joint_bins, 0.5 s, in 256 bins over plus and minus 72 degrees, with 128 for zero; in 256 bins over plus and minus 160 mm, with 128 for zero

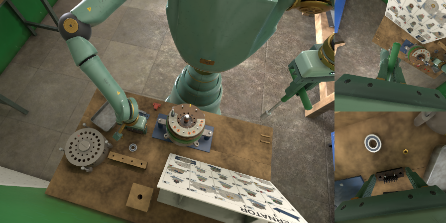R joints 80 38 -115 90 -123 65 -139, 449 -229 774, 0 0 -100, 1 -100 0, 82. L joints 145 51 -118 124 153 -102 116, 359 219 1171, 0 0 -100, 34 -94 0, 14. Torso joints 357. Base. Camera 675 -20 1574, -40 -11 -91, -28 96 0

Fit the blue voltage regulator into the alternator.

133 132 127 138 126 132 132 190 128 128 128 128 128 128 128 0 128 128 128 128
